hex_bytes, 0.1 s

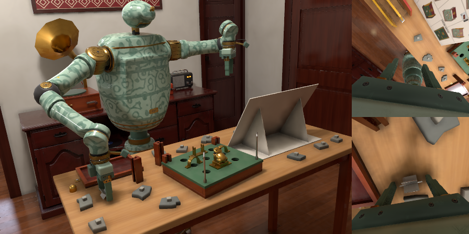R -284 538 931, 0 100 0, 51 0 -86, 78. L 258 233 1524, 0 100 0, -40 0 -92, 62. Base. Camera 555, -2 29 96, 100 6 0

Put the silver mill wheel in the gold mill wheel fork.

8008047FB80080080082D8008008008008008006F8800800800
